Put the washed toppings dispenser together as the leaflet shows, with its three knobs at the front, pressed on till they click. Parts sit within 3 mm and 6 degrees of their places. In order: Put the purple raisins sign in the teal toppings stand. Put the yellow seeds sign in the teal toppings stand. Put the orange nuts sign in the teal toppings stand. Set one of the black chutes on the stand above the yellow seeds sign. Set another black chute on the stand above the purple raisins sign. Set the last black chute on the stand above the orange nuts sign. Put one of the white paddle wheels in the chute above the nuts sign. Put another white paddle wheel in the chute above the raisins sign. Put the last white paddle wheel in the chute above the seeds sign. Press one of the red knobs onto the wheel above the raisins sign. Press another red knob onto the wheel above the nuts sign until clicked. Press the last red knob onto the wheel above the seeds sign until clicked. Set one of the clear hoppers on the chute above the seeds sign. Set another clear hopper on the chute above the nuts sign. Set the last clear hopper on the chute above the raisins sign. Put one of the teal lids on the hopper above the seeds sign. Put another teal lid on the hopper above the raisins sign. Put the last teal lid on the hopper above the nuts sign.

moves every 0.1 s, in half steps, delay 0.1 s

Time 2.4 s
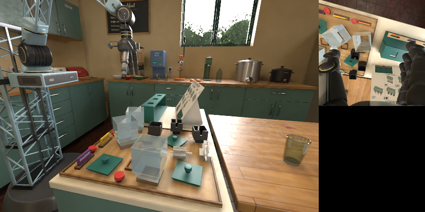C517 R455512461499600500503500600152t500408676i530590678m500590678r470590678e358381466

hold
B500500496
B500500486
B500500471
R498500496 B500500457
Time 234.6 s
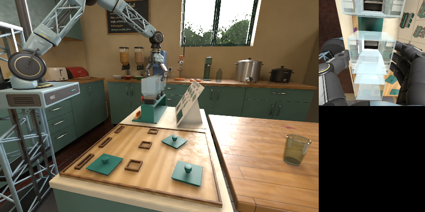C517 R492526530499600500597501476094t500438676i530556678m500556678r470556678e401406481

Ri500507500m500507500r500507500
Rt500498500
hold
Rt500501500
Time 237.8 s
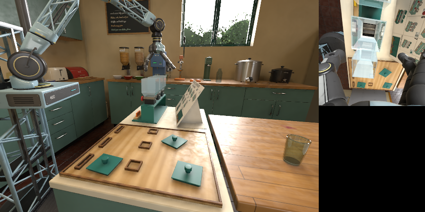C517 R495509518499600500599501487133t500420677i530622659m500576679r470623659e397400472

R524520389498470500500t500506500m500489500
R526518388498470500500t500507500m500489500
R524518389500472500500t500507500m500489500
R526518390500472500500t500508500m500489500
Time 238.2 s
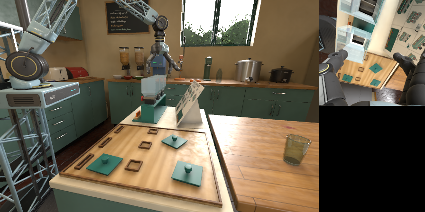C517 R500512496499600500600501508112t500428676i530622659m500563678r470623659e399398462

R524518389500470500500t500509500m500489500
R524518389498470500500t500509500m500488500
R524518389498472500500t500509500m500488500
R524518389498472500500t500509499m500488500
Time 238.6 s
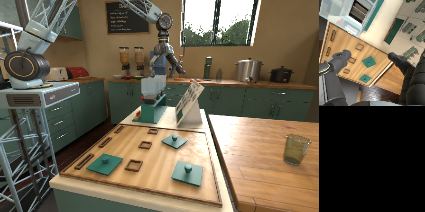C517 R505516474499600500596501529089t500437676i530622659m500550678r470623659e402398453

R526518390500472500500t500509499m500489500
R526518390500470500500t500509500m500489500
R524520387500470498500t500510500m500495500
R522524391498472498500t500511500m500495500
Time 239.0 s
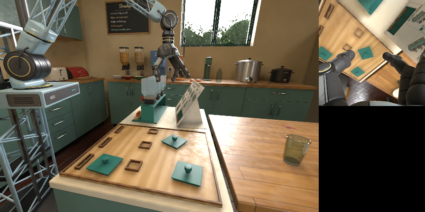C517 R510520451499600500588501548066t500447676i530622659m500536678r470623659e407400444

R521530395498474500500t500512500e527518462
R523542403500474500500t500512500e533524464
R520556411500476500500t500503500e537528462
R515566425498480500500t500506499i500501499m500489497r500500499
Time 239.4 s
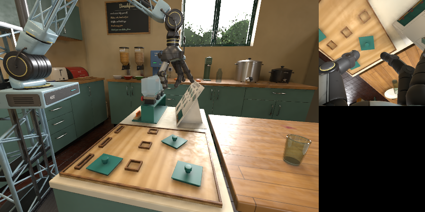C517 R514526430499600500576500564049t500459676i530622659m500531678r470623659e412404435

R512576441498486498500t500501500i500502498m500499500r500502498
R511584459500490498500t500505500
R506586468500492498500m500505501
R503584480500494500500t500506499i500502498m500492498r500502498
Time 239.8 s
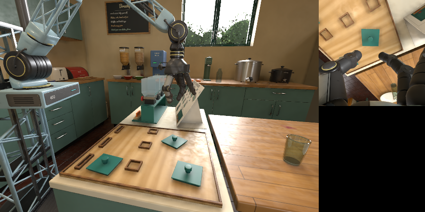C517 R517541418500600500569500573042t500463676i530622660m500528677r470621660e420410428

R501584490t500501500i500503497m500502500r500503497
R500584496t500501501i500504496r500504496
R500584498
R500584500m500502501
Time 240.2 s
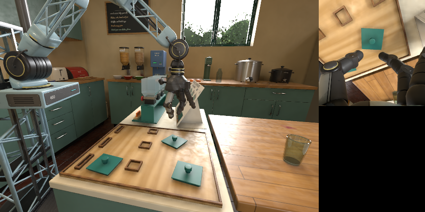C517 R518558415499600500567500575039t500466676i530621660m500529677r470621660e428418426

R500584500
R500578500
R498568502t500500499
R500546502
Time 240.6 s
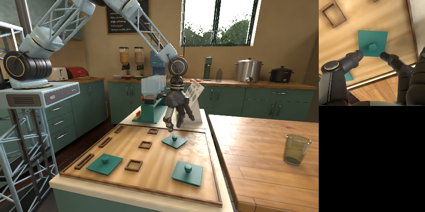C517 R518575415499600500567500574041t500467676i530621660m500531678r470621660e435426425

R500522500
R500504500
hold
hold
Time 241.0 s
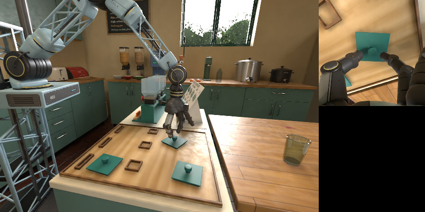C517 R518581415499600500567500574041t500467676i530621660m500531678r470621660e438430424

R500514502
R502526502
R502534502i500505496
R502528500
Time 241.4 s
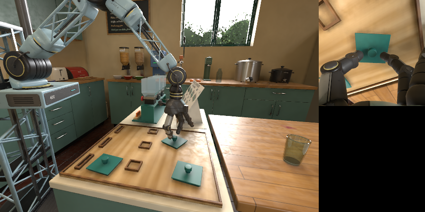C517 R518584415499600500567500574041t500467675i530621660m500531678r470621660e439431424

R498518500
Ri500501499
hold
hold
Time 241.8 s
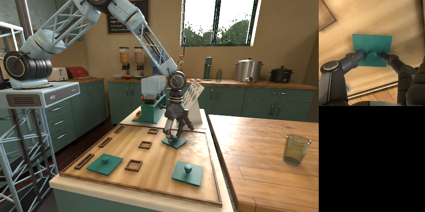C517 R518588415500600500567500574041t500467675i530625656m500531678r470621660e440433424

R500500500
Rt500503501m500496500r500503497
Rt500506501m500493500
Rt500509500m500490500
Rt500511500m500489500
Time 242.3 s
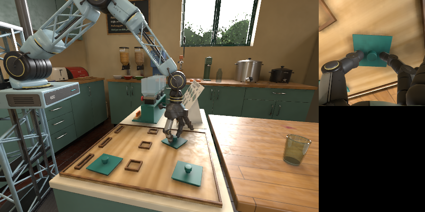C517 R518587415500600500567500574036t500469676i530625656m500528678r470621660e440433424

Rt500512500m500494500
Rt500502500m500494500
Rt500503498i500498502m500492497r500503497
Rt500506497i500494505m500485494r500499500
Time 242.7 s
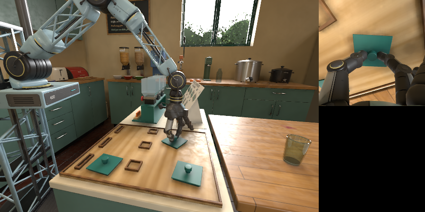C517 R518587415500600500567500574021t500477677i530625656m500522679r470620661e440433424

Rt500511495i500493506m500481491r500496503
Ri500493506m500482493r500494505
Rt500513496i500492506m500482493r500495503
Ri500492506r500497502
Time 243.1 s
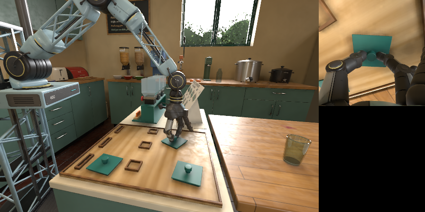C517 R518588415500600500567500574019t500476676i530619662m500519678r470613667e440433424

R500488500i500492506r500497502
R500468500t500512496i500492505r500493504
R500452500i500493504r500494503
R500450500
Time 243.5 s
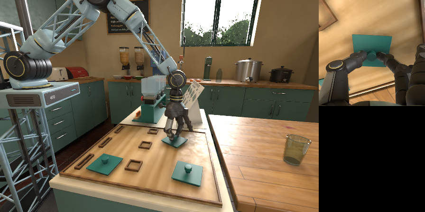C517 R518585415500600500567500574019t500477676i530609669m500519678r470608670e439432424

R500462500i500495503r500495503
R500480500i500494503r500493503
hold
hold
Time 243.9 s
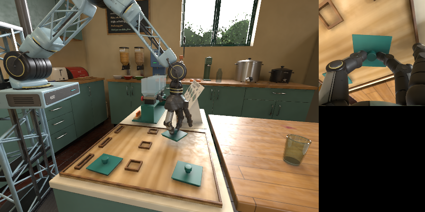C517 R518577415500600500567500574019t500477676i530602673m500519678r470601674e436427424

Ri500496501r500497501
R500494500t500515495m500478491r500499501
R500472500t500523490i500499500m500466483r500501500
R500442500t500526488m500461479r500501500
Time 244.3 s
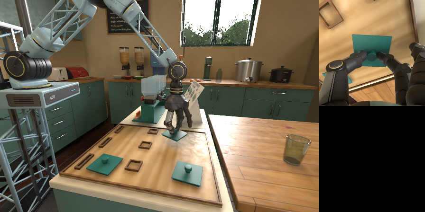C517 R518577415500600500567500574019t500477676i530596675m500519678r470596676e436427424

R498410500t500526488i500500501r500499500
R498394500i500499501
R500384502
R500384504
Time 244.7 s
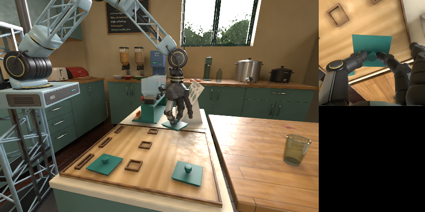C517 R518562415500600500567500575018t500478675i530596676m500519678r470595676e429419425

R499384514500498500500e452454521
R496388524e454456525
R495392544500496500500e456460527
R494402558500494502500e460466525
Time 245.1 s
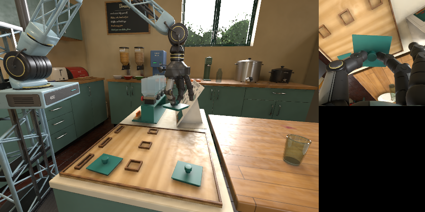C517 R518539418501600500566499575018t500478675i530595676m500519678r470595676e419409428

R491418578500492502500
R490432591500492502500
R487448603500492500500
R486460609500490500500
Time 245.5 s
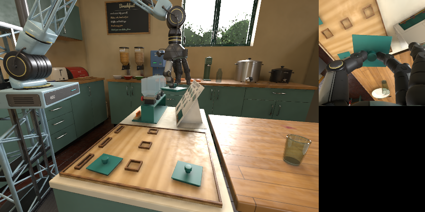C517 R516521432500600500562500578018t500478675i530595676m500519678r470595676e411403434

R486470611500490502500
R486474613500490502500
R486476613500490500500
R486476615502488500500
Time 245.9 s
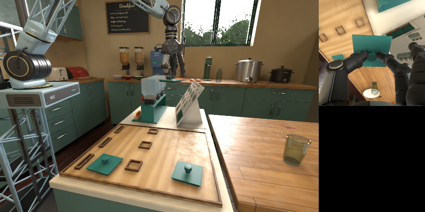C517 R513514454500600500557500582018t500478675i530595676m500519678r470595676e407400442

R486476613502488500500
R486478613502490500500
R484476615500490500500
R486476615500490500500
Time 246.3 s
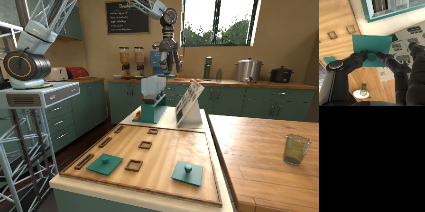C517 R510510477500600500550500586018t500478675i530595676m500519678r470595676e405400449

R486476613502490500500
R486478613502490500500
R484474613502488500500
R486476615500488500500
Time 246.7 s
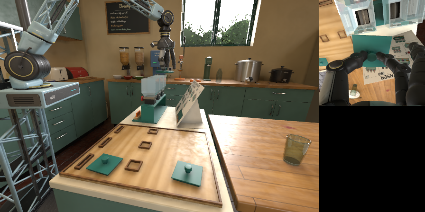C517 R507505500500600500544500590018t500478675i530595676m500519678r470595676e405401457

R486476613500490500500
R486478613500490500500
R486476613502490500500
R484478613502488500500
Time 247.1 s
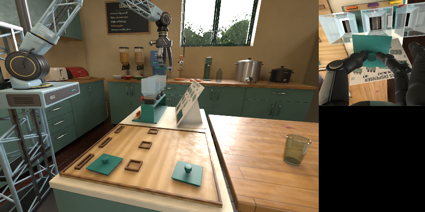C517 R504500523500600500537500593018t500478675i530595676m500519678r470595676e407404466

R484476613502488500500
R484478613500490500500
R486486613500490500500
R486504607500490500500
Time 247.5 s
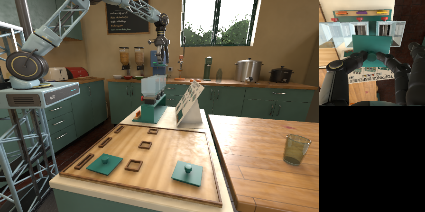C517 R501495546500600501530500595018t500478675i530595676m500519678r470595676e410410476

R491544578502492498500
R495580544
R499592514
R500576502
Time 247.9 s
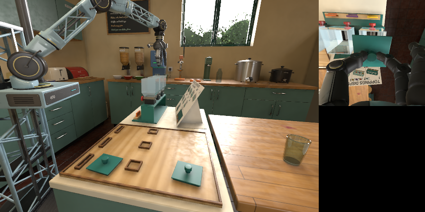C517 R499502563500600500525499597018t500478675i530595676m500519678r470595676e414417486

R500544498
hold
hold
hold
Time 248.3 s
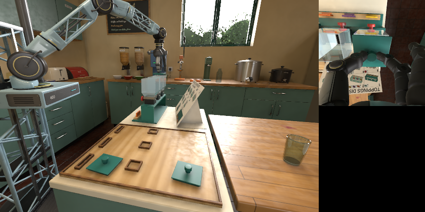C517 R499513563500600501525499597018t500478675i530595676m500519678r470595676e415419486

hold
R500500498
hold
R500500496
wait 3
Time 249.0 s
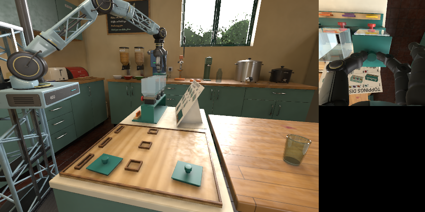C517 R499513563500600501525499597018t500478675i530595676m500519678r470595676e415419486

R500502500498500502500
R500504500498500504500
R500506500
R500508500
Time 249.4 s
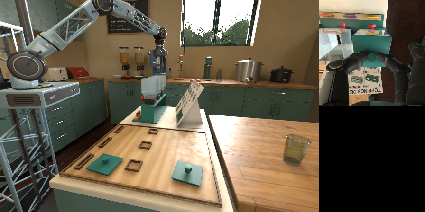C517 R499514563499600500525500597018t500478675i530595676m500519678r470595676e416420487

R500510498
R500512500
R500512500
R500510500
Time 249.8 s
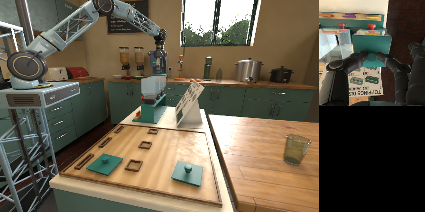C517 R499516563499600500525500597018t500478675i530595676m500519678r470595676e416421487

R500506500
hold
hold
Rt500519492i500499500m500469485r500499500
Rt500507498m500489496r500499500
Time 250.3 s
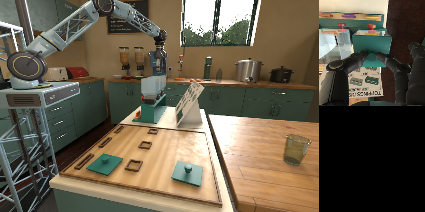C517 R499517563499600500525500597018t500478675i530595676m500519678r470595676e417421487

Rt500499500i500501500m500500501r500501500
Ri500501500m500501500r500501500
hold
Rt500500499m500500499
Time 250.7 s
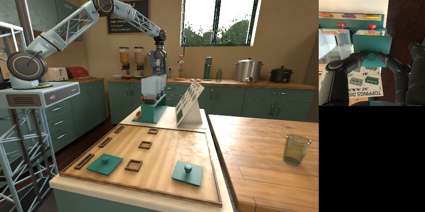C517 R499517563499600500525500597022t500476676i530596676m500521679r470596676e417421487

Rt500498499m500502499
Rt500493500i500509495m500508500r500509495
Rt500491500i500517490m500509500r500517491
Rt500495500i500519489m500505500r500517490
Rt500499500i500518488r500516490
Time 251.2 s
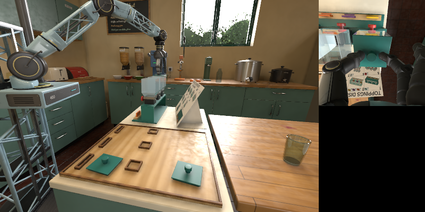C517 R499517563499600500525500597036t500469675i530607670m500529678r470607670e417421487

Ri500513490r500513490
Ri500508493r500510492
hold
Rr500503497
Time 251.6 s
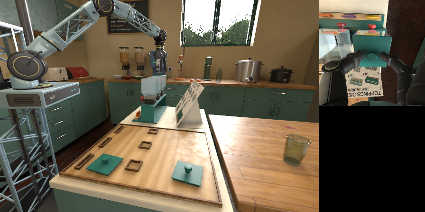C517 R499517563499600500525500597036t500469675i530623659m500529678r470622659e417421487

Ri500501499
Ri500501499r500501499
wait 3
R500470500t500497500m500502500
R498440498
